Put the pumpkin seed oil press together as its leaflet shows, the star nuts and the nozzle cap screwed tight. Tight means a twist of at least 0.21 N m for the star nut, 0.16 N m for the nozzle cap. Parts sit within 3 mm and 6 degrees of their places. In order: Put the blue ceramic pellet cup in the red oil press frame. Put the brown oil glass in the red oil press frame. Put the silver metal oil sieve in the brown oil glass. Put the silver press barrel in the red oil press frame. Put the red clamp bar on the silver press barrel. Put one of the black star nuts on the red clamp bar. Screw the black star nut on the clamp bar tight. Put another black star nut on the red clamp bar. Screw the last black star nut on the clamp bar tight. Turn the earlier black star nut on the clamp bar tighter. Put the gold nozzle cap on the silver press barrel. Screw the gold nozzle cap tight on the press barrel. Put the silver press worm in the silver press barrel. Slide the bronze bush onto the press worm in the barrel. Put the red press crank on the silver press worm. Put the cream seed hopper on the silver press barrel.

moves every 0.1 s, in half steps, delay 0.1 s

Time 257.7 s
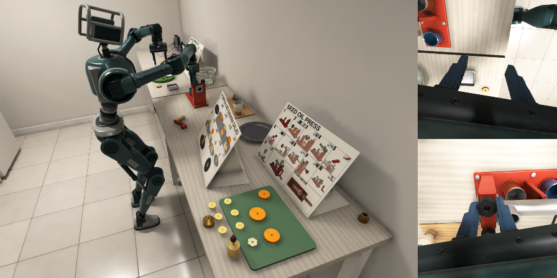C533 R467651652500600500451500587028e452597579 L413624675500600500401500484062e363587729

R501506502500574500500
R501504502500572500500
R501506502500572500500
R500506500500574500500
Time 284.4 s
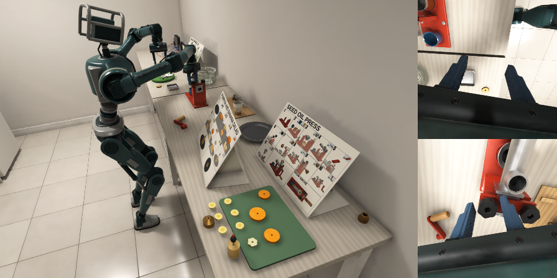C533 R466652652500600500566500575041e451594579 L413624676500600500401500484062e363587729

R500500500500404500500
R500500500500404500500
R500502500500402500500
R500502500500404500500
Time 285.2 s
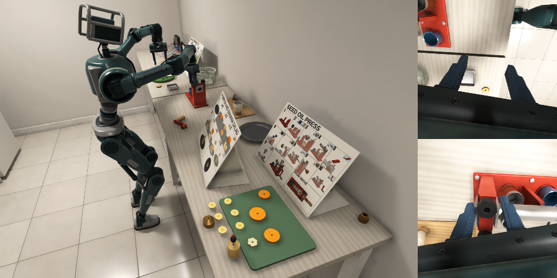C533 R467652652500600500443500582041e452598578 L413624675500600500401500484062e363587729

hold
hold
R500500500500502500495
hold
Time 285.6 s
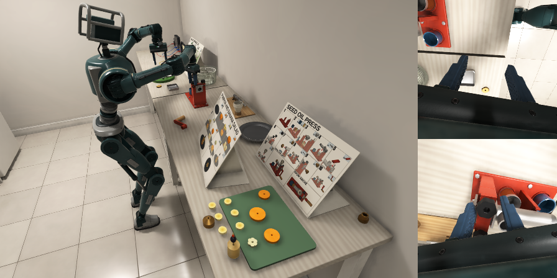C533 R467652652500600501433500574041e452598578 L413624675500600500401500484062e363587729

R500500500499500498495
hold
R500500500500500500495
hold
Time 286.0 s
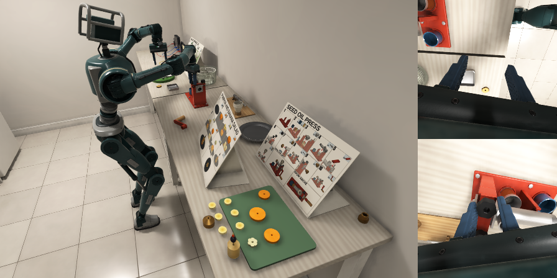C533 R467652652501600500433500574033e452598578 L413624676500600500401500484062e363587729

R498500501500500500495
hold
R498500501500500500495
R498500501500500500504
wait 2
R498500501500516500500
R498500501500534500500
R498500501500554500500
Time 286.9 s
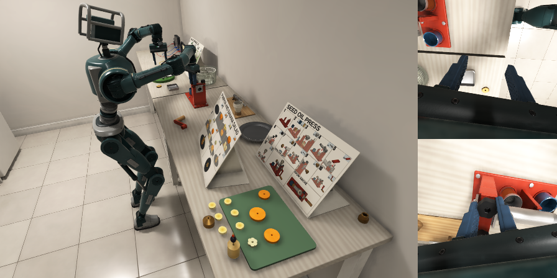C533 R467652652501600500437500577028e452598578 L413624675500600500401500484062e363587729

R500500500501568502500
R500500500501574502500
R501500502500576500500
R501500502500576500500
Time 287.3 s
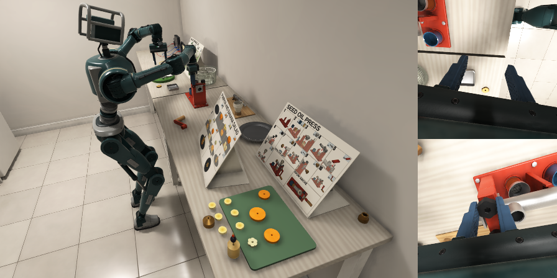C533 R467652652500600500473500596028e452597578 L413624676500600500401500484062e363587729

R501500502500576500500
R500500503500576500500
R500500503500576500500
R498500501500576500500e496486501
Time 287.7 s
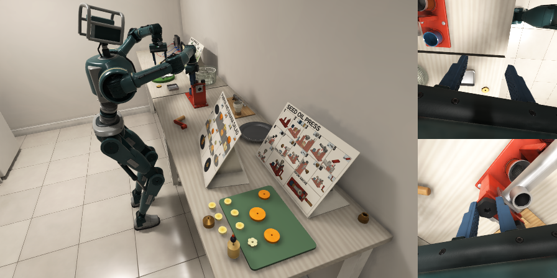C533 R466652652500600500537500593028e451596579 L413624675500600500401500484062e363587729

R500500500500574500500
R500500500500574500500
R500500500500574500500
R500500500500576500500
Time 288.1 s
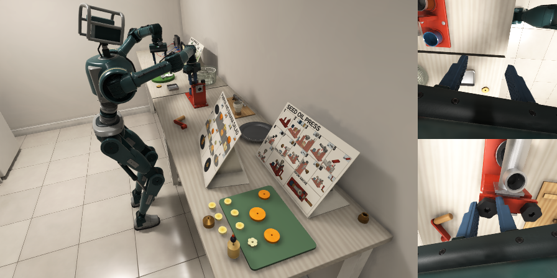C533 R466652652500600500578500563028e451594579 L413624676500600500401500484062e363587729

R500500500500576500500
R500500500500576500500
R500500500500572500500
R500500500500558500500
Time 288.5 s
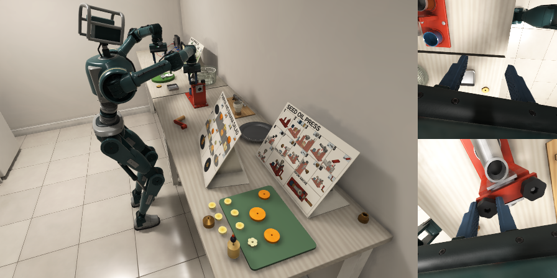C533 R466652652500600500600500503028e450592579 L413624676500600500401500484062e363587729

R500498500500542500500
R500498500500524500500
hold
hold
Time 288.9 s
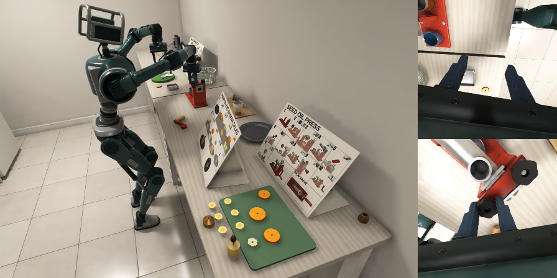C533 R466652652500600500595500470028e450591579 L413624676500600500401500484062e363587729

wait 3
R500496500
hold
hold
R500496500500516500500
R500496500500534500500
R500496500500554500500
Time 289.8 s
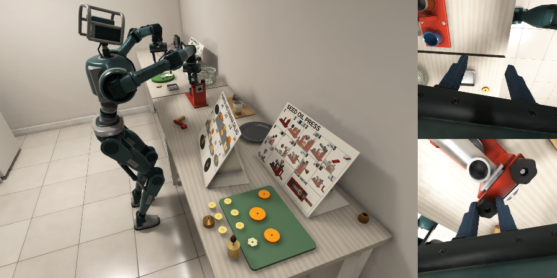C533 R466652652500600500594500465028e450591579 L413624676500600500401500484062e363587729

R500496500500568500500e494482502
R500496500500574500500
R498498501500576500500
R498498501500576500500
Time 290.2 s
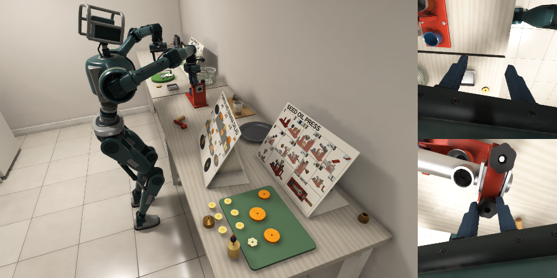C533 R466652652500600500566500425028e449589580 L413624675500600500401500484062e363586729

R498498501500574500500
R498498501500574500500
R498498501500574500500
R498498501500576500500
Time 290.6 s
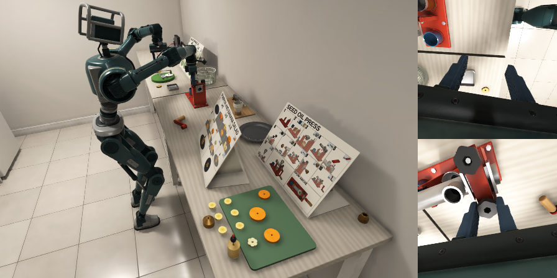C533 R466652652500600500514500401028e448587580 L413624675500600500401500484062e363587729

R498496501500576500500
R498496501500574500500
R498496501500576500500
R498496501500576500500e489482508
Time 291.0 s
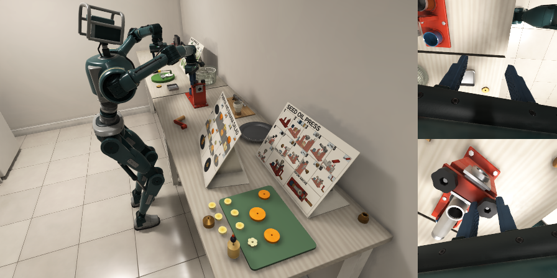C533 R466653653500600500458500409028e447584581 L413624675500600500401500484062e363587729

R498498501500574500500
R498498501500576500500
R497498502500574500500
R497498502500558500500
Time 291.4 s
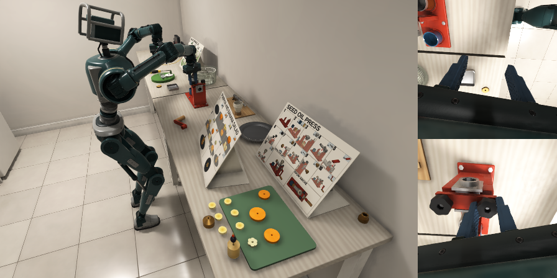C533 R466653653500600500415500448028e445581582 L413624675500600500401500484062e363587729

R498496501500542500500
R498496501500522500500
hold
hold
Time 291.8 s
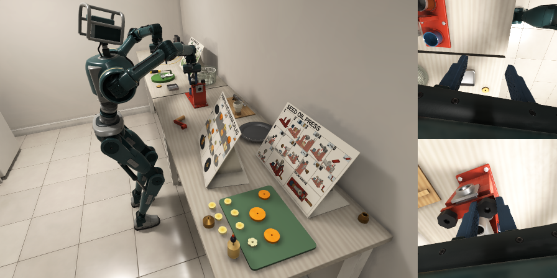C533 R466653652500600500402500479028e444579583 L413624675500600500401500484062e363587729

R498496501500500500515
R498496501500500500513
hold
R500502500
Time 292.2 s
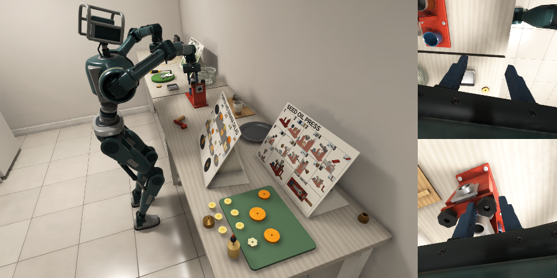C533 R466652653500600500402500479041e443579583 L413624676500600500401500484062e363587729

hold
hold
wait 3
R500502500
hold
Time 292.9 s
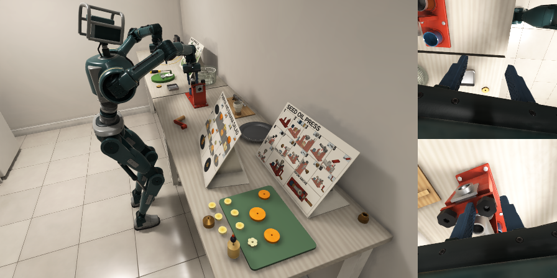C533 R466652653500600500402500479041e444579583 L413624676500600500401500484062e363587729

hold
hold
R502500499500478500500
R502500499500454500500
R500500500500432500500
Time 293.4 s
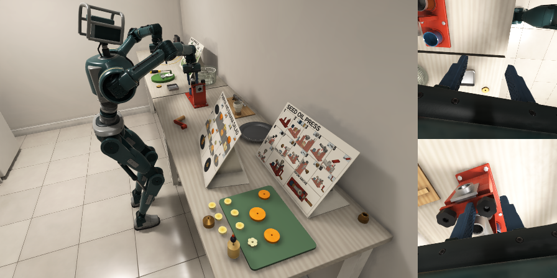C533 R466652653500600500404500472041e444580583 L413624676500600500401500484062e363587729

R500500500500414500500
R502500499500404500500
R501500502500402500500
R501500502500404500500
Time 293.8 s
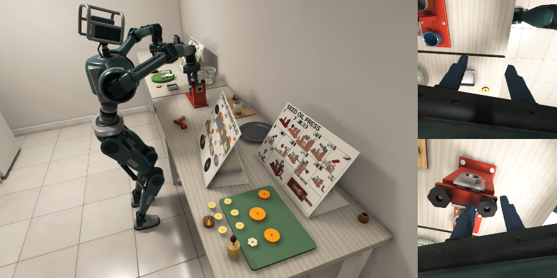C533 R466652653500600500438500422041e446583581 L413624676500600500401500484062e363587729

R500500500500404500500
R500500500500404500500
R499502498500402500500
R500500500500402500500e505508496
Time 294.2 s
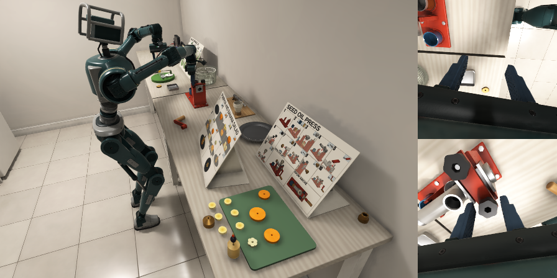C533 R466652653500600500507500400041e448587580 L413624675500600500401500484062e363587729

R500500500500404500500
R500500500500404500500
R500500500500402500500
R500500500500404500500
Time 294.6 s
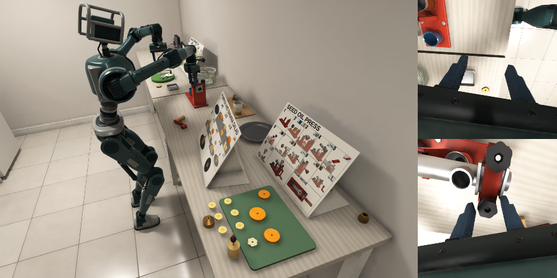C533 R466652652500600500574500432041e449589580 L413624676500600500401500484062e363586729

R500500500500402500500
R500500500500402500500
R500500500500404500500
R500500500500404500500
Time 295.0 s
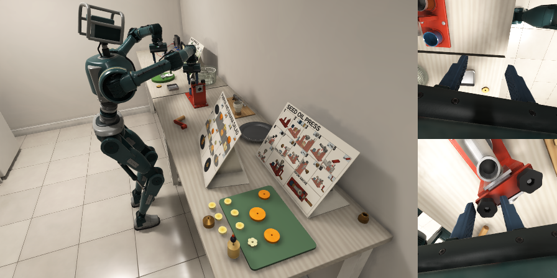C533 R466652652500600500600500501041e451592579 L413624676500600500401500484062e363586729

R500500500500402500500
R498500501500402500500e500506500
R500500500500404500500
R500500500500402500500
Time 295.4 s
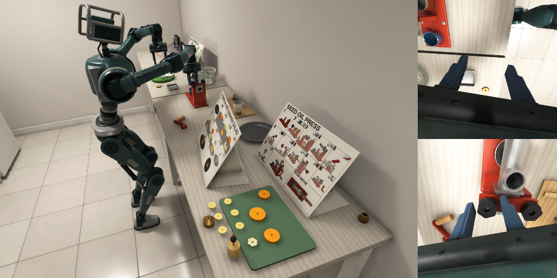C533 R466652652500600500579500561041e451595579 L413624676500600500401500484062e363587729

R500500500500402500500
R500500500500402500500
R500500500498404501500
R500500500498404501500
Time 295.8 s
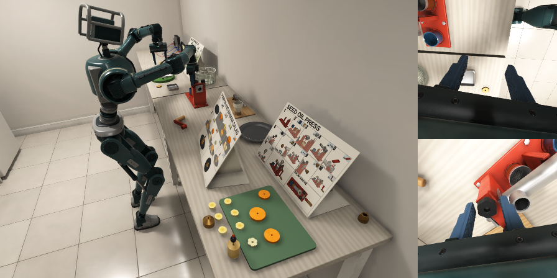C533 R467652652500600500507500600041e452597578 L413624676500600500401500484062e363587729

R500500500500406500500
R499500498500424500500
R499502498500446500500e500498497
R500502500500470500500
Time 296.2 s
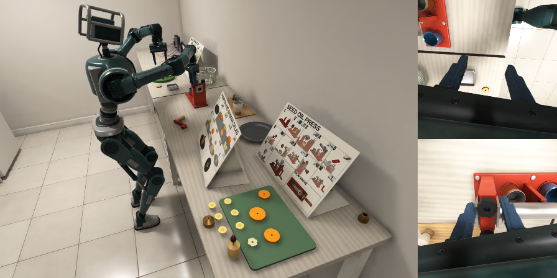C533 R467652652500600500443500582041e452599578 L413624675500600500401500484062e363587729

hold
R500500500
hold
R500500500500500500495
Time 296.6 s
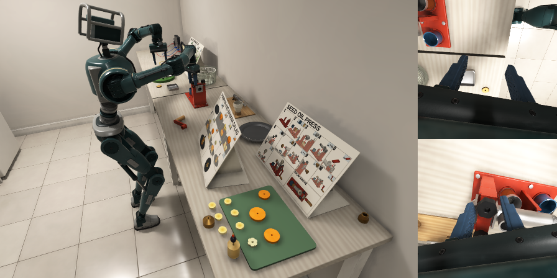C533 R467653652500600500433500574041e452598578 L413624675500600500401500484062e363587729

hold
R500500500500500500495
hold
R500500500500502500495
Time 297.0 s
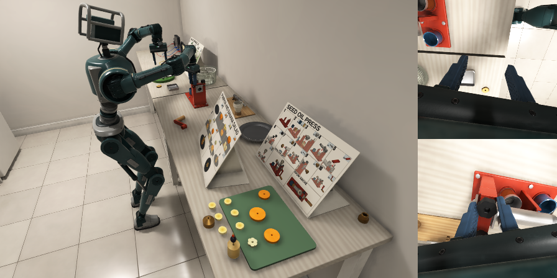C533 R467653652500600500432500574031e452598578 L413624676500600500401500484062e363587729

hold
R500500500500500500495
hold
R500500500500500500495
hold
R498500501500500500504
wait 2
R500500500500516500500
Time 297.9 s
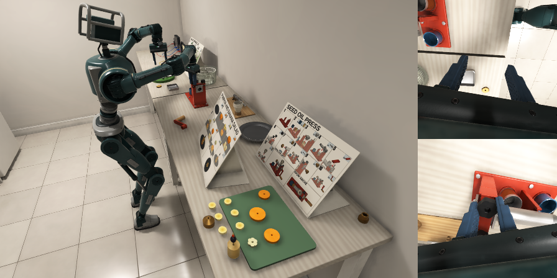C533 R467653652500600500433500574028e452598578 L413624675500600500401500484062e363587729

R500500500500534500500
R500500500500554500500
R500500500500568500500
R500500500500574500500
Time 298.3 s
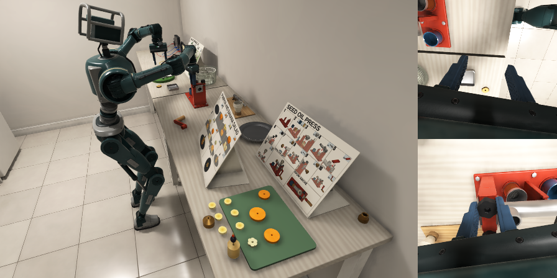C533 R467653652500600500459500591028e452598578 L413624676500600500401500484062e363587729

R500500500500576500500
R501500502500576500500
R501500502500574500500
R501500502500576500500
